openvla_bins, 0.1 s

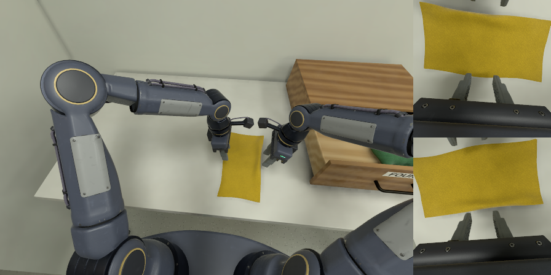R 211 72 679, -22 56 80, 26 -76 60, 40. L 69 51 695, 21 62 75, -19 78 -59, 40. Base. Camera 636, 0 -61 -79

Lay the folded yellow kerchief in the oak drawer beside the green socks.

128 128 128 128 128 128 93 128 128 128 128 128 128 93 128 128 128
